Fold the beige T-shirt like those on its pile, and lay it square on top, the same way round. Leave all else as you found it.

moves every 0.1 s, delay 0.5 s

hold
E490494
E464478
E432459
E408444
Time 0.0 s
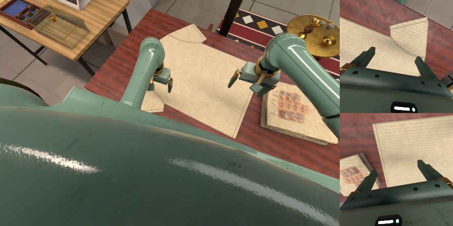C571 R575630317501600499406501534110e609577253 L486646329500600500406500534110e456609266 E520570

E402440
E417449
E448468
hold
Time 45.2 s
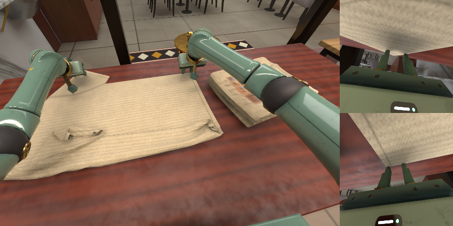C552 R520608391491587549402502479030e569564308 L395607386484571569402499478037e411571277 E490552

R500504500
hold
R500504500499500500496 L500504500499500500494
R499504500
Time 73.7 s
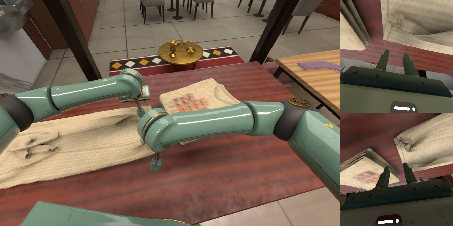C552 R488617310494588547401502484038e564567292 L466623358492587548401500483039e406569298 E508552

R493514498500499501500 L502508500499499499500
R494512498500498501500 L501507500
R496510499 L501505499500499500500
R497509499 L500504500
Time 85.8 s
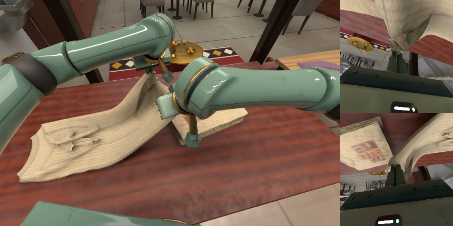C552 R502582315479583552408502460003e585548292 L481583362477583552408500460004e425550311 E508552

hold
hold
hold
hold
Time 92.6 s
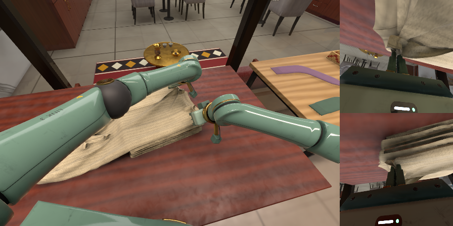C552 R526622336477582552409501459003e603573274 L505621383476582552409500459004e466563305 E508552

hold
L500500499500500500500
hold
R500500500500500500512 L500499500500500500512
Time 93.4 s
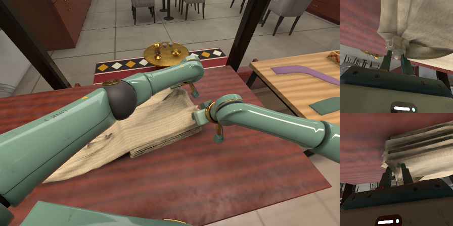C552 R529622336478582552409501459027e604573274 L507622383477582552409500459026e469563304 E508552

R498479494497501498500 L501479494497501499500
R495475491497503498500 L501474494497503499504
R492471488496506499500 L501470493496506498500e480488510
R490470487495508498500 L501469492495508498496
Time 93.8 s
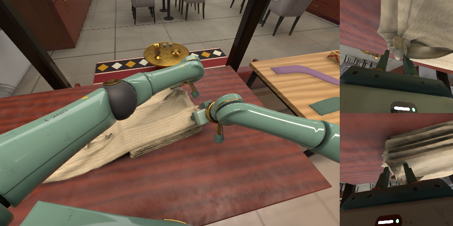C552 R529621335478582552409501459039e605572274 L507621383477582552409500459038e468562304 E508552

R487470487495508498500 L501470492495508499500
R486472487495509498503 L502473492495509499500
R486476487495509498500 L501476492495509499500
R484480487495509499494 L500480492495508499500
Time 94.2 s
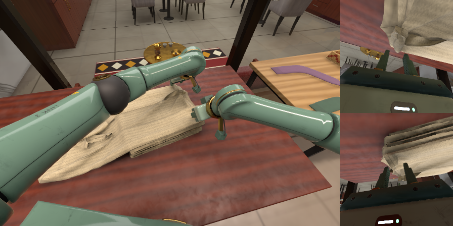C552 R527611332481585549407501462039e604566278 L508611381480584550407500463042e461559308 E508552

R483482488495509499500 L500482491495509499500
R484485489496509499500 L499485492495509499503
R490491493 L499491495
R497497498499502500500 L500497498499501500495
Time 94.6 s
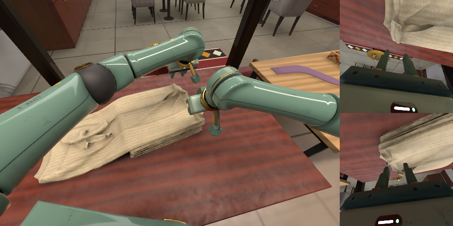C552 R522599327489589545403501475042e597557286 L509599377488588546403500475038e454555310 E508552

hold
hold
R499499499
hold
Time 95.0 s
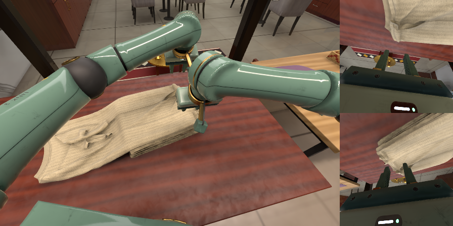C552 R515592322496591541401501487036e589549291 L509592374495591541401500488041e451553311 E508552

hold
hold
hold
B498503499
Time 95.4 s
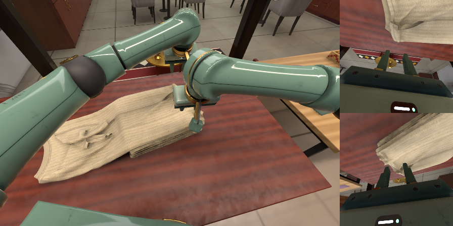C552 R515592322496592540401501488036e589548291 L508591374495591540401500488036e451552311 E508552

B496508498
B494513498
B492517498
B490521497
B489525495
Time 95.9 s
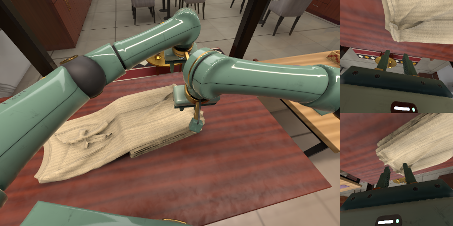C552 R515592322496592540401501488036e588548291 L508591374495591540401500488036e451552311 E508552

B487529495
B485532495
B483535494
B482539493
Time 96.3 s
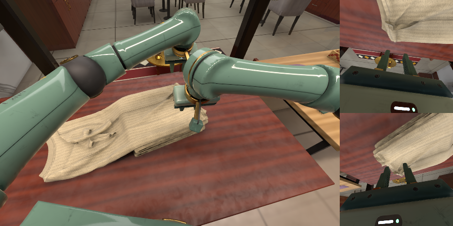C552 R515592322496592540401501488036e588548290 L508591374495591540401500488036e450552311 E508552

B481542493
B479544493
B478546492
B478548492
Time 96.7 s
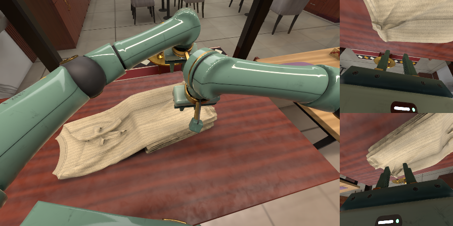C552 R515592322496592540401501488036e587548290 L508591374495591540401500488036e449552311 E508552

B477549492
B477550492
B477551491
B476552491
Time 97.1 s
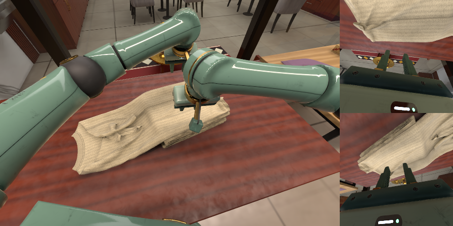C552 R515592322496592540401501488036e586548290 L509591374495591540401500488036e449552310 E508552

B476552492
B476551492
B476550491
B477549491
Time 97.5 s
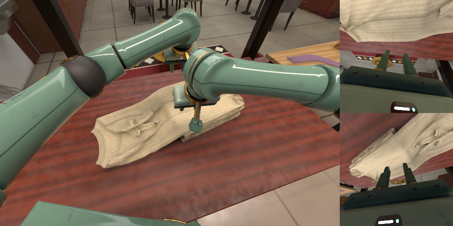C552 R515592322496591540401501488036e586548290 L509591374495591540401500488036e448552311 E508552

B478548492
B479546493
B480544493
B481541493
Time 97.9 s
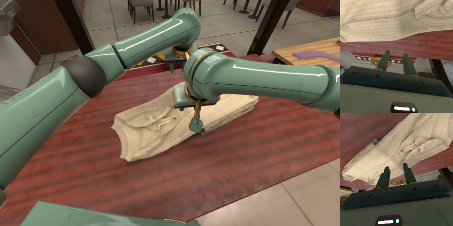C552 R515592322496592540401501488036e589548291 L509591374495591540401500488036e451552311 E508552

B482538493
B483535494
B485532495
B487529496
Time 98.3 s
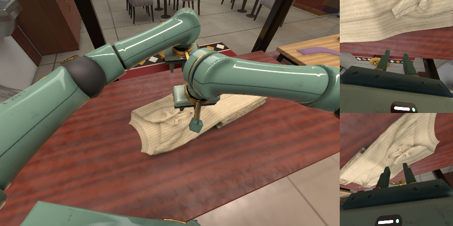C552 R515592322496591540401501488036e587548290 L509591374495591540401500488036e449552311 E508552

B488525496
B490520496
B492516497
B494512498
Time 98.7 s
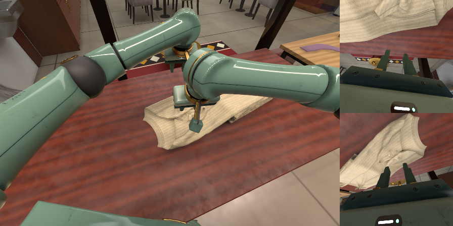C552 R515592322496591540401501488036e587548290 L509591374495591540401500488036e450552311 E508552

B497508499
B499504500
hold
hold
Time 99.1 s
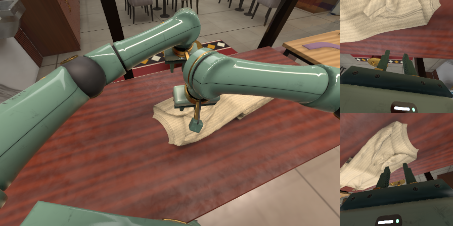C552 R515592322496591540401501488036e588548291 L509591374495591541401500488036e451552311 E508552

hold
hold
R501501498499498498500 L497501499501502500500
R502503497498495496500 L495502499501503500500
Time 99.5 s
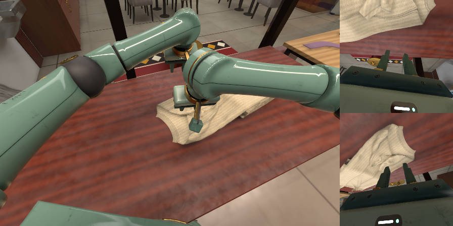C552 R515592322496592540401501488036e589548291 L509591374495591540401500488036e451552311 E508552

R502504497498493495500 L494503499501504499500
R503505497498493494503 L494503498501504499503
R503505496497493494500 L493504498502505499500
R503505496497492494496 L493504498502505499495
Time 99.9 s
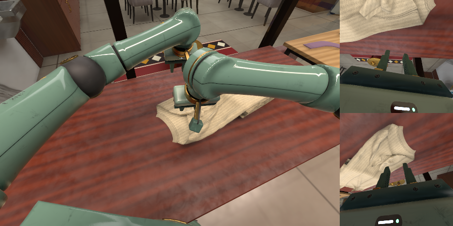C552 R515592322496592540401502488036e589548291 L508591374495591541401500488036e450553311 E508552

R503505496497492493500 L492504498502505499500
R503506496496492493500 L492505499502506499500
R503507496496491492500 L492506499502506499500
R503507495496490492500 L492506498502506499500
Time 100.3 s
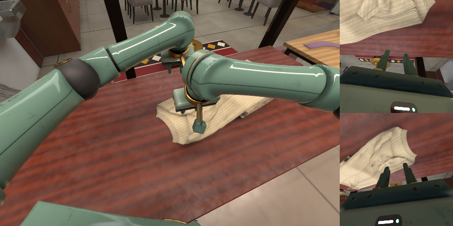C552 R516594321500593537403509477039e588548291 L506593373499590543400501494039e444555311 E508552

R502507496496490492500 L492506498502507499500
R502508497496489492503 L492507498502507499503
R502508497496489491500 L492508497502507499500
R501508497496489491494 L493507497502507499495
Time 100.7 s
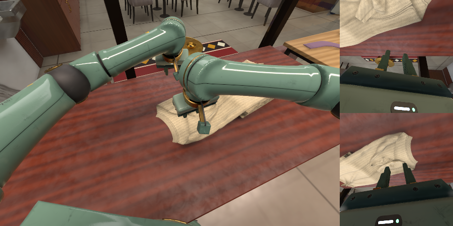C552 R518596319505595532408517465035e586548292 L502595372504589545400503503034e437559311 E508552

R500508498496489491500 L493508497502508499500
R500508499496488490500e488505503 L494508497503508499500
R500509499496488490500 L494509497503508499500
R499510499495488490500 L495509497502508498500
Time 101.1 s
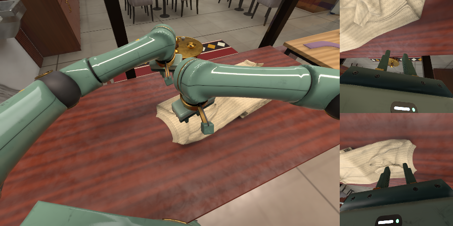C552 R519600318512595527418525449038e583548293 L499598372510587548401504513037e430562309 E508552

R499509499495488490500 L495510497502508498500
R498509499496488490500 L495510497503508499503
R498510499496488491500 L495511496503508499500
R498511499495488490500 L496511496503508498494
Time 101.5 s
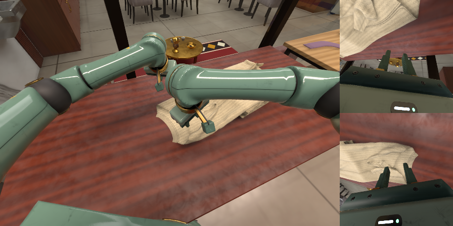C552 R519604318522594525433533434037e578549294 L496602370517585549403504525032e423566307 E508552

R498511499495488490503 L495511496503508499500
R498510500496487490497 L495511497503508499500
R498510500496487490500 L496512497502508499500
R498510499495488490495 L497512497502508498500
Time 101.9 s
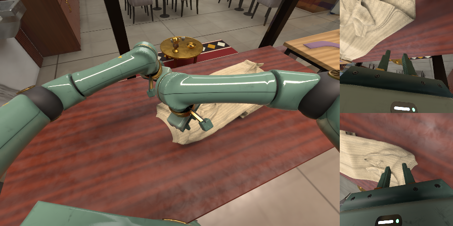C552 R519608318532592523452536420032e572551295 L493607369525583550407505537035e418569304 E508552

R498509499495488491500e487510498 L497512497503508498500
R498509499496488491500 L497511497503508499503
R499510499496488490500 L497511498503507499500
R499509500496488490500 L498511498502507499496
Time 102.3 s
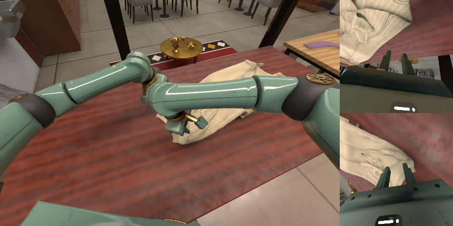C552 R518612318540589523471536411033e567552296 L491611368531581550412505547029e414572301 E508552

R498508501496488491500 L498511497502508499500
R497508502496489492500 L499510497503507499500
R498508502496489492500e487501499 L499510496503507498500
R498508502496489491500 L499509496502507498500
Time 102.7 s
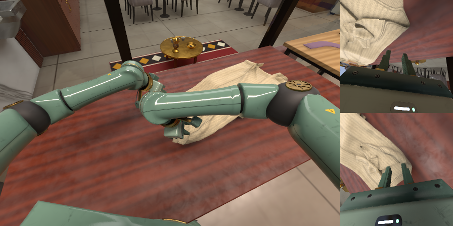C552 R517618318550583525496531405028e559557295 L490618367540578549419504559032e409575297 E508552

R497507503497490492500 L499509497502507499500
R497507502497490492500 L500509497502506499500
R498507503497490493500 L501509496502506499500
R498506503497491493500 L500508496502506499500
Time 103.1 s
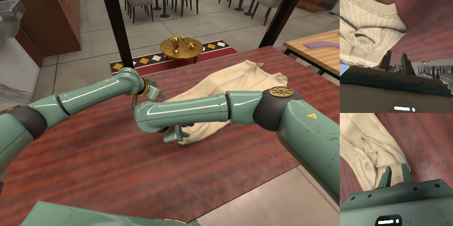C552 R516622319556578529517524404028e553559294 L489623366546575547426503568028e407577295 E508552

R497505503497492493500 L500508496502506499500
R497505503497492494500 L500508496502505499500
R498505502497492494500 L500507496502505499500
R498505502497493494500 L501506497502504499500
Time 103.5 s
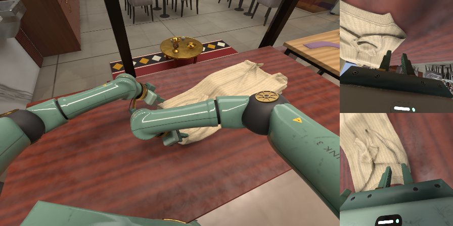C552 R515625320561572535535515407028e549563293 L489627364553573544434502575028e406578293 E508552

R498504503498493495500 L501506497501504500500
R499503502498494496500 L501505497501504500500
hold
hold
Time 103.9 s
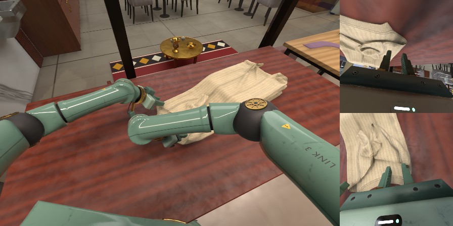C552 R514628322563567539547507412028e546566291 L489631363557571542440501580028e406580292 E508552

L500500500
R500500500
hold
hold
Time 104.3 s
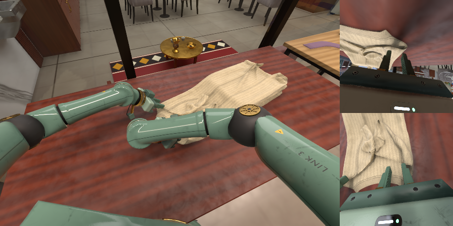C552 R513629323564564542555500417028e544568290 L489633362560570540445499584028e406580292 E508552

hold
R499500499 L500499499
hold
L499500499
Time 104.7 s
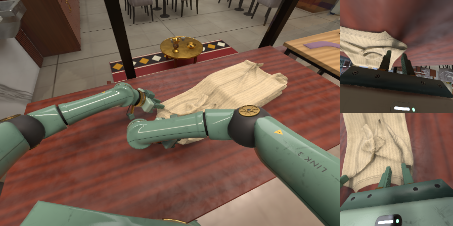C552 R513629323564564542555500417028e544568290 L489634362560570540445500584028e406580292 E508552

hold
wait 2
R502505500 L501500499
R505511500 L502502499
R507512499501500499500 L501503500
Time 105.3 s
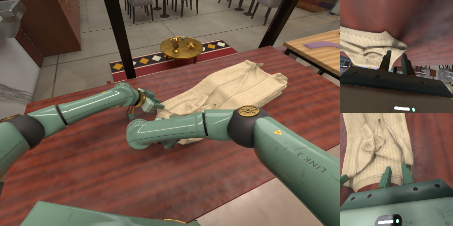C552 R513630323564564542555500417028e544568290 L489634362560570540445499584028e405580292 E508552

R507509498 L500502500
R506506495500500500500 L500502500
R506504493 L501502500
R506502492
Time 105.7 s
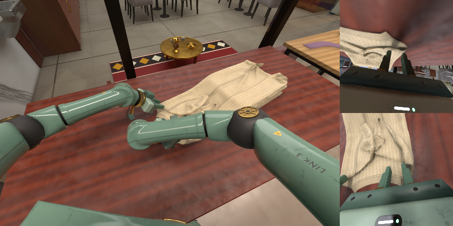C552 R514632323564564542555500417028e544570289 L489634362560570540445500584028e406581292 E508552

R507500491 L501501500
R508499490
R507500489 L500500499
R506500491 L500500499
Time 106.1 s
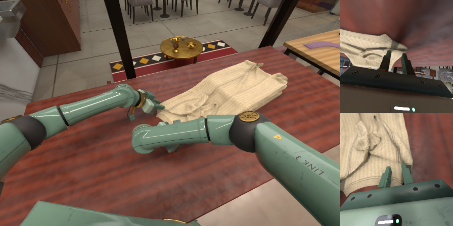C552 R516635321564564543555500417028e546572289 L489635362560570540445500584028e406581292 E508552

R505500493e505501501 L500501500
R503499495
hold
R500499499
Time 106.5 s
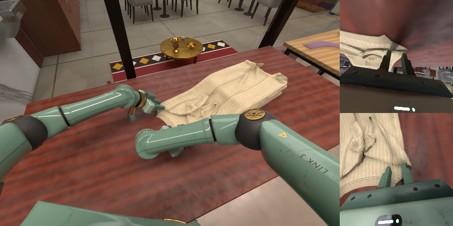C552 R519635317564564543555500417028e549571290 L489636362560570540445500584028e407581292 E508552

R500500499
hold
hold
L500500499
